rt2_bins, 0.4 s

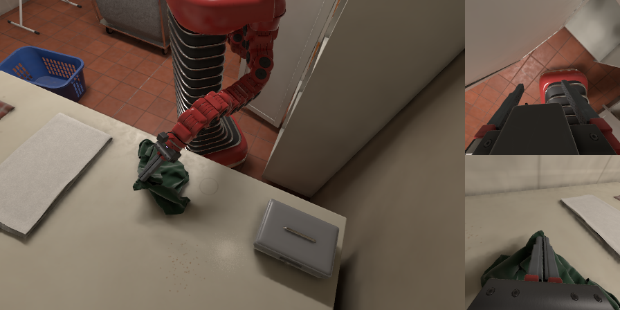R -500 -622 1007, -81 -30 -51, -35 94 -1, 2. L 407 169 697, 0 0 -100, 0 -100 0, 80. Camera -451 -1032 1750, 29 45 -84, 92 -38 12

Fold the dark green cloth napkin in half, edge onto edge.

0 90 134 95 127 132 117 246 128 128 128 128 128 128 0
